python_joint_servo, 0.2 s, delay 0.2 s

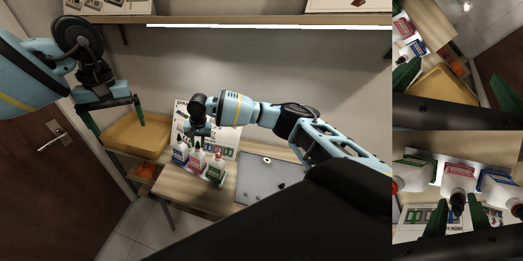R joints 91 37 -84 91 82 -90 81, 502 -198 193, 0 0 -100, 46 89 0, 32. L joints 108 16 -72 84 -84 111 -110, 467 61 404, 0 0 -100, 0 100 0, 110. Torso joints 505. Base. Camera 108 -32 640, 71 -29 -65, -37 -93 0
right.servo_j([1.585, 0.642, -1.462, 1.586, 1.434, -1.578, 1.416])
right.gripper.move(0.032)
left.servo_j([1.890, 0.287, -1.256, 1.461, -1.474, 1.931, -1.928])
left.gripper.move(0.110)
torso.move(0.505)
base.move(0.000, 0.000, 0.000)

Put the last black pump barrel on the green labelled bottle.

right.servo_j([1.597, 0.643, -1.454, 1.590, 1.443, -1.593, 1.418])
right.gripper.move(0.031)
